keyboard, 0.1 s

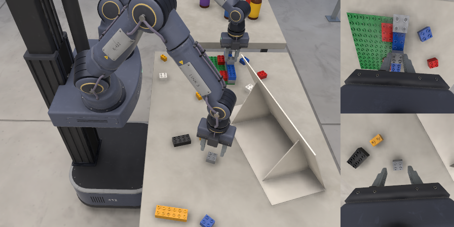R 140 793 546, 0 100 1, 93 1 -36, 56. L 267 783 1026, 0 100 1, 100 0 -2, 30. Base. Camera 851, 0 75 67, 100 0 0

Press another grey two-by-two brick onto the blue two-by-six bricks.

L> d1 f1 x30
